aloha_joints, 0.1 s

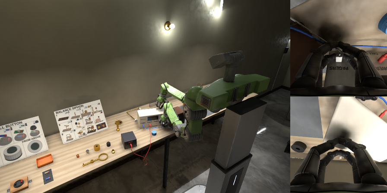R joints -20 45 26 33 143 108 65, 703 18 169, 26 5 -96, -18 98 0, 0, tips 18 -5 145, 18 4 145, -18 5 146, -18 -5 146. L joints -17 -4 53 53 31 -103 -58, 570 52 41, 27 -6 -96, 29 96 2, 0, tips 18 4 145, 18 -6 146, -18 -12 145, -18 15 146. Torso joints 744. Base. Camera -577 934 1085, 77 -45 -45, -51 -86 -1
[-0.301, -0.078, 0.918, 0.929, 0.537, -1.798, -1.004, 0.00, 0.018, 0.004, 0.145, 0.018, -0.006, 0.146, -0.018, -0.012, 0.145, -0.018, 0.015, 0.146, -0.349, 0.786, 0.457, 0.574, 2.496, 1.884, 1.133, 0.00, 0.018, -0.005, 0.145, 0.018, 0.004, 0.145, -0.018, 0.005, 0.146, -0.018, -0.005, 0.146, 0.744, 0.000, 0.000, 0.000]

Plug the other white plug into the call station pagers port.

[-0.302, -0.070, 0.913, 0.921, 0.536, -1.796, -1.003, 0.00, 0.018, -0.016, 0.133, 0.018, 0.024, 0.126, -0.018, 0.019, 0.128, -0.018, -0.016, 0.128, -0.348, 0.774, 0.430, 0.576, 2.515, 1.846, 1.151, 0.00, 0.019, 0.016, 0.133, 0.018, -0.028, 0.124, -0.018, -0.026, 0.125, -0.018, 0.026, 0.125, 0.743, 0.000, 0.000, 0.000]
